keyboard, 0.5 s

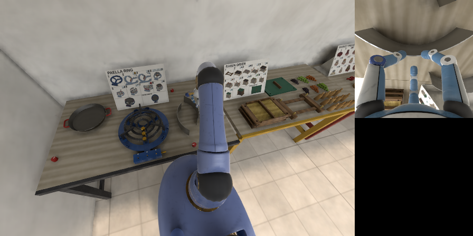R 149 712 657, 0 100 1, 18 -1 98, 38, tips 0 -27 147, 24 13 146, -23 13 146. Base. Camera 808, 0 81 59, 100 0 0

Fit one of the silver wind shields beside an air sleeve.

> f33 w1
